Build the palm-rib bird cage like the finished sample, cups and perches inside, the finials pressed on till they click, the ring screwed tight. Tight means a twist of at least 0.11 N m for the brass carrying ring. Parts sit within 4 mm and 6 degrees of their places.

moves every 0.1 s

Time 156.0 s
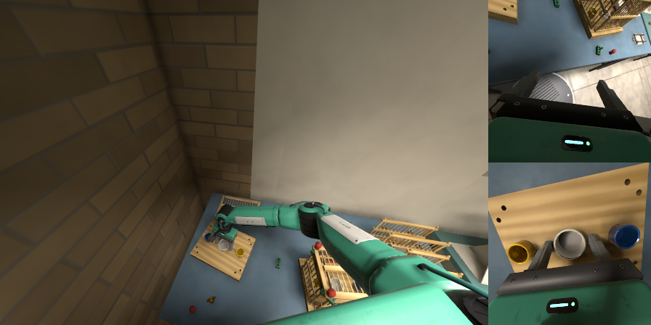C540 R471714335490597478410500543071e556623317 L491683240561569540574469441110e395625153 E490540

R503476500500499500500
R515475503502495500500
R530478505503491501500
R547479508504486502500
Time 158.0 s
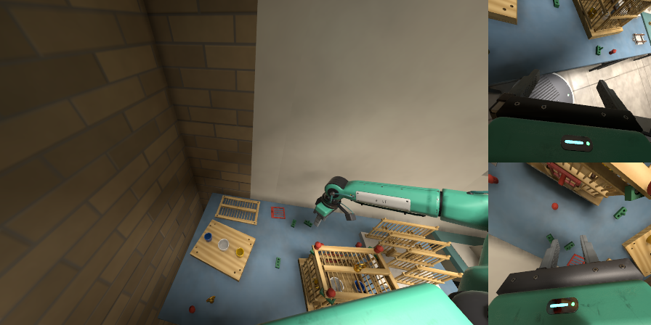C540 R586672342496600492418492443041e644575285 L491683240561569540574469441110e394625153 E490540

R564488497502486500500
R564489497502486499500
R564490497501486499500
R563491497501486500500
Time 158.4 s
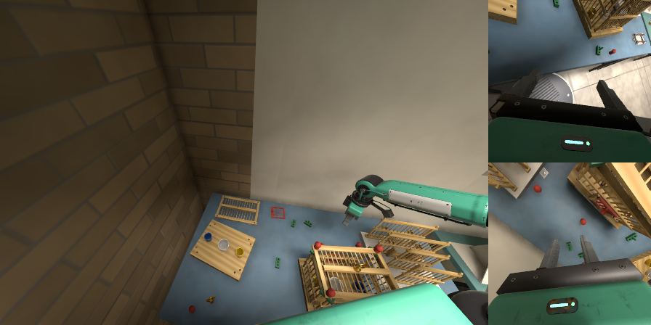C540 R615668342497600494432493427041e651569271 L491683240561569540574469441110e394625153 E490540

R565493497502485500500
R565494497502485499500
R566495497501485499500
R564497497501485499500
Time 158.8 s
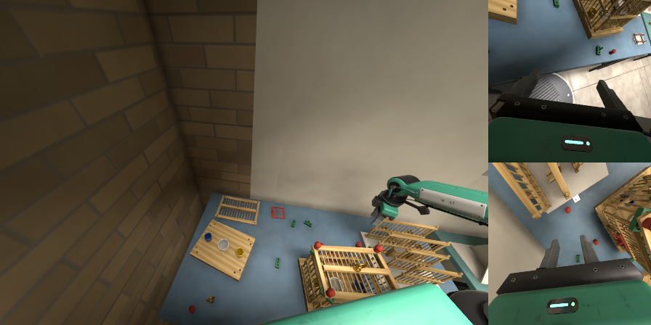C540 R644666341498600495450495413041e653565263 L490683240561569540574469441110e394625153 E490540

R564498497501485499500
R563499497502485499500
R560500498502485499500
R549502498502487499500
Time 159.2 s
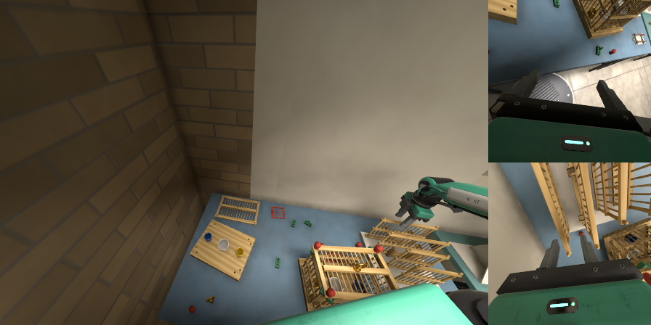C540 R672666339499600498471497404041e653565262 L490683240561569540574469441110e394625153 E490540

R532504499502490498500
R516502498
R504500499
hold
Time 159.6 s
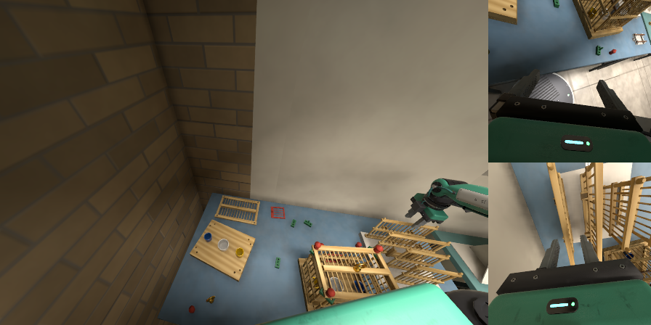C540 R681667339500600500480500402041e653566263 L490683240561569540574469441110e394625153 E490540

hold
hold
R499498499
R498498498
R497497498
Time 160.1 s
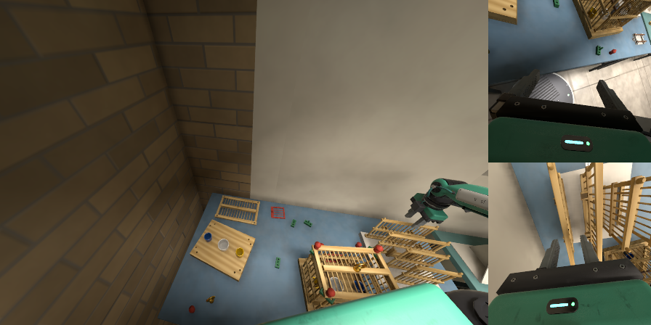C540 R681667339500600500480500402041e653566263 L490683240561569540574469441110e394625153 E490540

hold
hold
hold
R495505504501500500500
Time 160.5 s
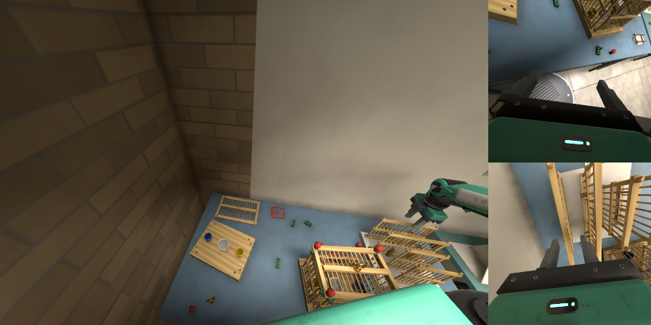C540 R680667339500600500480500402041e653566263 L490683240561569540574469441110e394625153 E490540

R490512508
R492516506
R497518502e496506513
R500518499
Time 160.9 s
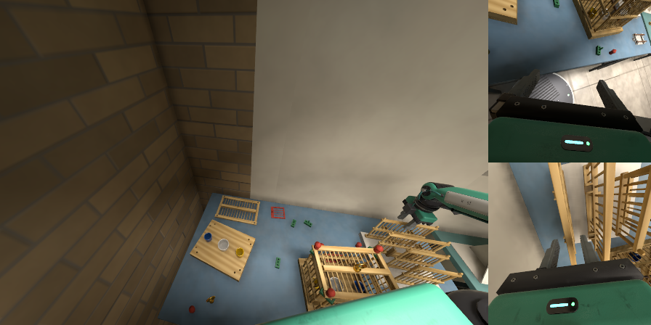C540 R678675342500600500480500402041e652569267 L490683240561569540574469441110e394625153 E490540

R499516500
R499510498
hold
hold
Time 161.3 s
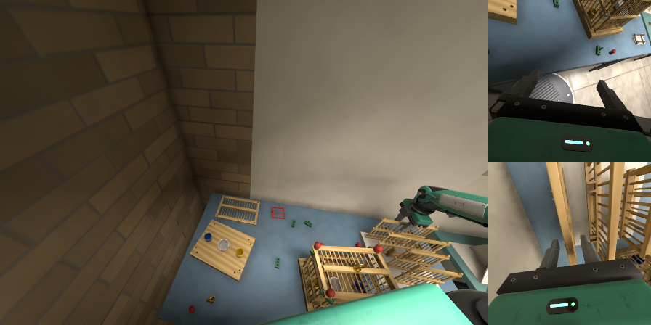C540 R678679341500600500479500402041e651571270 L490683240561569540574469441110e394625153 E490540

R500497499500500500460
hold
R499499500
hold
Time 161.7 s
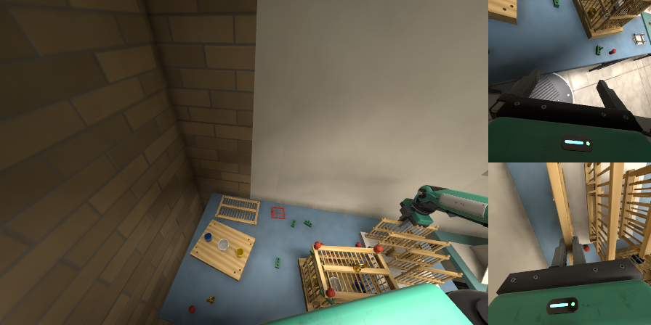C540 R678679342500600500479500402012e651571270 L490683240561569540574469441110e394625153 E490540

R499497499
R499488499
R499477499
R499473499
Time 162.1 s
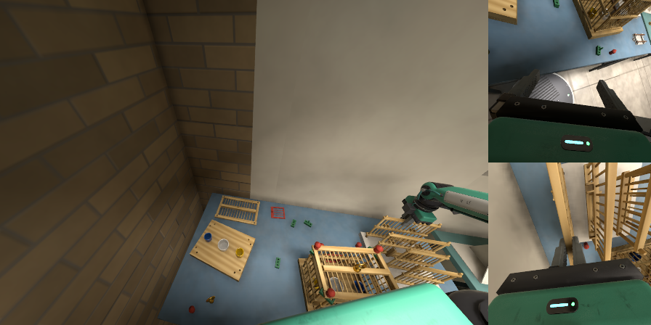C540 R678673342500600500480500402011e651568268 L490683240561569540574469441110e394625153 E490540

R499475498
R499484499
R499494499
hold
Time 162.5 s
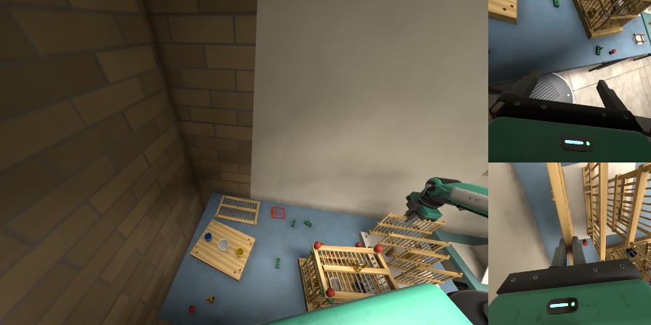C540 R678668342500600500480500402011e653566265 L490683240561569540574469441110e394625153 E490540

hold
hold
hold
R485494502500497500500
R470491505500494500500
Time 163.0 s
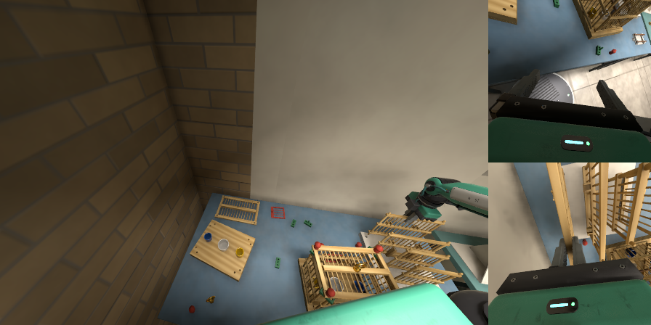C540 R675667342500600500481500402011e652566264 L490683240561569540574469441110e393625153 E490540

R454489508500491500500
R442489509500489500500
R437490510500487500500
R436490510500486501500
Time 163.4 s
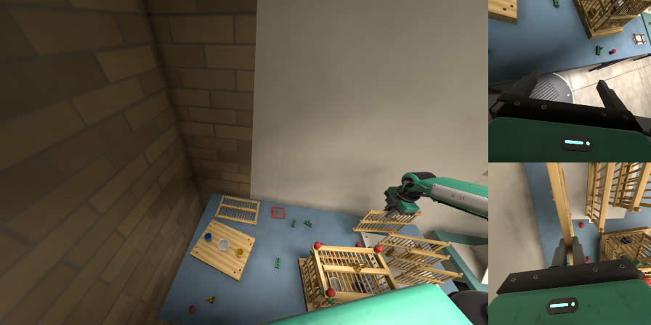C540 R653663346501600500498500400011e653565264 L490683240561569540574469441110e394625153 E490540

R436491509500485501500
R436492508500484500500
R435493507500482500500
R435493505500481501500e493504521
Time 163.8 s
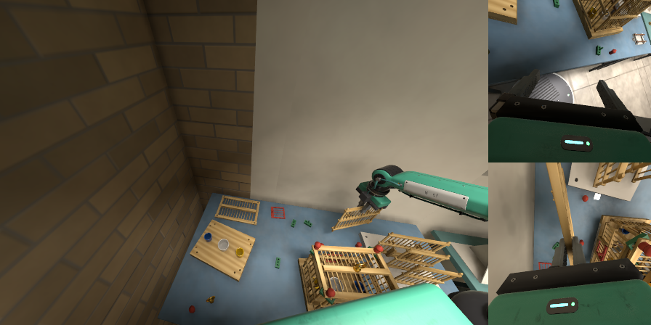C540 R625660350501600500523500403011e651567269 L490683240561569540574469441110e394625153 E490540

R435493503500480501500
R434494502500478500500
R434497500500476500500
R434497499500473500500
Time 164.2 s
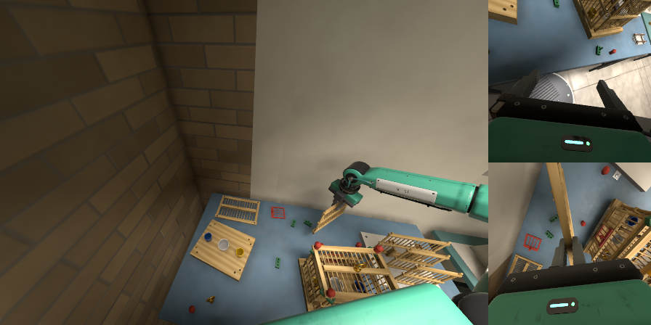C540 R597658352500600501554500416011e647570281 L491683240561569540574469441110e394625153 E490540

R435498498499471500500
R436499496499470500500e479508534
R436501496500469500500
R435502495500467500500
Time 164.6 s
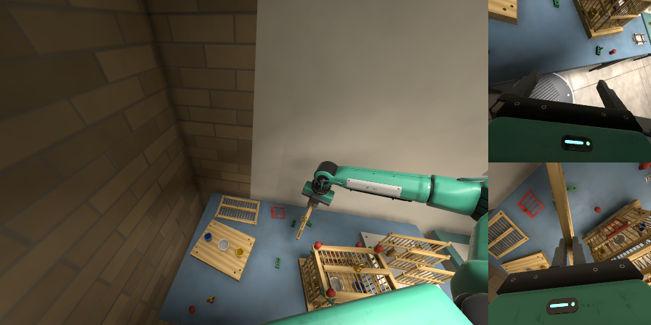C540 R569658351501600500586500449011e637574296 L491683240561569540574469441110e394625153 E490540

R435504495500466501500
R436506495500465501500
R436507496500465500500
R436507497500465500500e453509537
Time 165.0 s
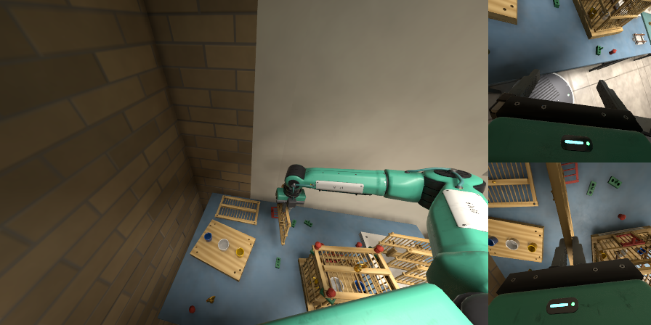C540 R541661350500600500600500500011e621581312 L491683240561569540574469441110e394625153 E490540

R436508498501464500500
R437508499501464500500
R438509498500464500500
R438509499500465500500
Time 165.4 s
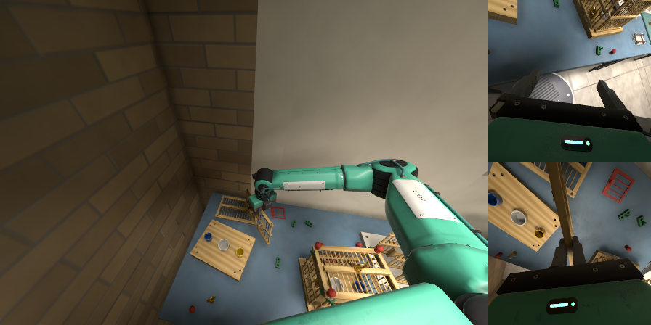C540 R513665350500600500585500553011e599584326 L491683240561569540574469441110e395625153 E490540

R440510499501465500500
R443510500501466500500
R454508500501473501500
R469505499501482501500
